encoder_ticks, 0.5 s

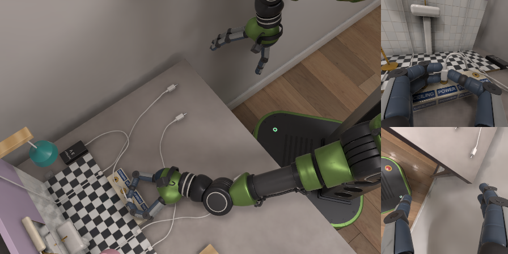R joints -23 -15 118 19 -110 30, 374 -61 867, 43 18 -88, 90 -14 41, 126, tips 0 -75 146, 12 74 147, -12 74 147. L joints 21 -5 67 118 -35 -33, 580 383 822, 84 51 -15, 52 -86 -3, 8, tips 0 13 129, 12 -12 131, -12 -12 131. Torso joints 683. Camera 379 499 1684, 9 -37 -92, -98 -20 -2
1786,1880,3389,2263,794,2388,126,0,-75,146,12,74,147,-12,74,147,2292,1995,2816,3393,1653,1671,8,0,13,129,12,-12,131,-12,-12,131,683

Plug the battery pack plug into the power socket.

1786,1880,3389,2263,793,2389,126,0,-75,146,12,74,147,-12,74,147,2293,1987,2856,3261,1681,1787,16,0,17,130,12,-16,131,-12,-18,131,683
